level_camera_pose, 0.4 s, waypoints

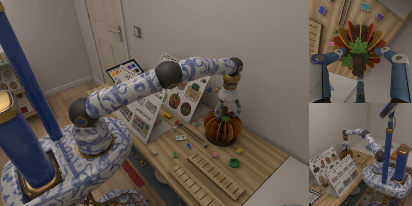R 303 665 773, 0 100 0, 84 0 55, 76, tips 0 -46 146, 40 23 147, -40 23 146. Base. Camera 821, -4 60 80, 100 6 0
R576666443500600500584500555076t500500500i500500500m500500500 B500500500

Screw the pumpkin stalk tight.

R575666444500600500550500587077
